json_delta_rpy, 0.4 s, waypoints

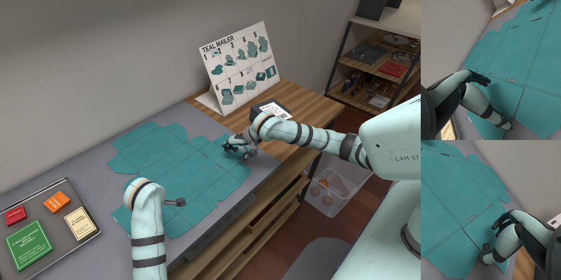R 536 -183 885, -3 1 -100, 99 15 -3, 22, tips 13 16 90, 14 64 91, 5 36 63. L 551 143 895, -6 1 -100, -90 43 6, 81, tips 13 10 103, 18 -90 104, 4 -90 105. Base. Camera 131 332 1575, 52 -51 -68, -70 -72 0

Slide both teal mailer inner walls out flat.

{"right": {"position": {"x": 52.2, "y": -31.1, "z": 0.4}, "rotation": {"roll": -0.9, "pitch": 2.7, "yaw": -2.7}, "grip": 0.28, "thumb": {"thumb_x": 0.0, "thumb_y": -0.2, "thumb_z": 0.1}, "index": {"index_x": -0.4, "index_y": -0.2, "index_z": -0.3}, "middle": {"middle_x": -0.1, "middle_y": 0.1, "middle_z": -0.7}}, "left": {"position": {"x": 34.3, "y": 38.3, "z": 0.7}, "rotation": {"roll": 1.3, "pitch": 0.8, "yaw": 11.3}, "thumb": {"thumb_x": 0.1, "thumb_y": -0.4, "thumb_z": 0.7}, "index": {"index_x": 0.0, "index_y": 0.0, "index_z": 0.1}, "middle": {"middle_x": 0.1, "middle_y": 0.0, "middle_z": 0.0}}, "base": {"forward": -0.2, "left": 0.0, "turn_left": 0.0}}
